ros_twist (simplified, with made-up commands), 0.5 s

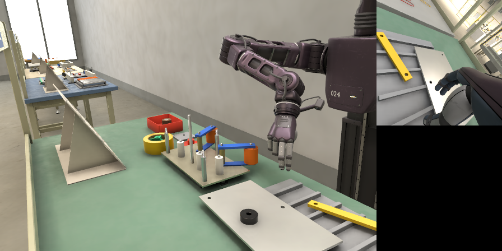R 434 81 105, 0 0 -100, 80 60 0, 45, tips 13 11 105, 20 68 106, 6 68 105, -8 34 55, -18 33 50. Base. Camera 968 615 445, -42 -86 -30, -89 46 -7

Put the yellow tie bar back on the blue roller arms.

twist: {linear: {x: -0.021, y: 0.212, z: -0.030}, angular: {x: -0.01, y: 0.00, z: -0.41}}
gripper: {position: 0.045}
thumb: {thumb_x: 0.000, thumb_y: 0.000, thumb_z: 0.000}
index: {index_x: 0.000, index_y: 0.000, index_z: 0.000}
middle: {middle_x: 0.000, middle_y: 0.000, middle_z: 0.000}
ring: {ring_x: 0.000, ring_y: 0.000, ring_z: 0.000}
little: {little_x: 0.000, little_y: 0.000, little_z: 0.000}
cmd_vel: {linear: {x: 0.000, y: 0.000}, angular: {z: 0.000}}
